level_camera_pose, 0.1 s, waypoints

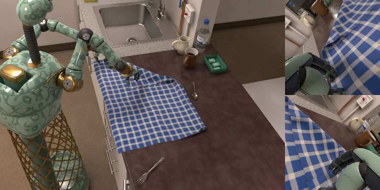R 6 1133 1196, 2 100 1, 67 -2 74, 38, tips 13 14 104, 18 65 105, 3 65 105. L -177 1160 1387, 1 100 1, -94 2 -33, 22, tips 13 -22 104, 18 -57 105, 4 -57 105. Camera 1173, 4 72 69, 100 -5 0
R501783549502600501567498574038t500500500i500500500m500500500 L456790597501600501406502467022t500500500i500500500m500500500

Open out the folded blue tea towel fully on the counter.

R502784549502600501582498558038 L456790597502600501405502468022
